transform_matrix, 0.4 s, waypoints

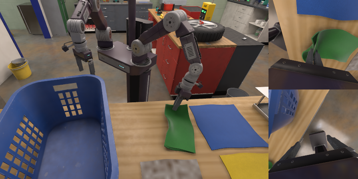R 404 45 1109, 0 0 -100, 0 -100 0, 110. L 168 538 955, 27 -11 -96, 80 57 16, 5. Camera 779 731 1570, -60 -50 -63, -65 76 1
right matrix: 1.000 0.000 -0.001 0.404 0.000 -1.000 -0.002 0.045 -0.001 0.002 -1.000 1.109; gripper: 0.110
left matrix: -0.531 0.802 0.273 0.168 0.812 0.574 -0.107 0.538 -0.243 0.165 -0.956 0.955; gripper: 0.005

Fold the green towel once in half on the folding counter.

right matrix: 1.000 0.000 -0.001 0.404 0.000 -1.000 -0.001 0.046 -0.001 0.001 -1.000 1.108
left matrix: -0.527 0.793 0.305 0.165 0.817 0.572 -0.076 0.536 -0.235 0.209 -0.949 0.951; gripper: 0.017
